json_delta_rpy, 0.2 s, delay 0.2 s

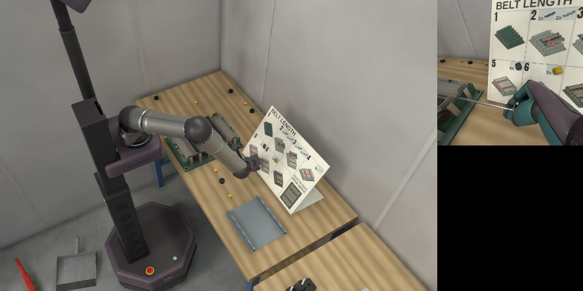R 514 -195 54, 3 61 -79, 100 -4 0, 0, tips 15 38 125, 17 53 126, 6 44 66, -10 41 59, -21 40 54. Base. Camera -173 -1131 1488, 32 57 -75, 87 -49 1

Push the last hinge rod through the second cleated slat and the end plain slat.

{"arm": {"position": {"x": -0.2, "y": 26.2, "z": 1.1}, "rotation": {"roll": -1.8, "pitch": -0.1, "yaw": 0.0}}}
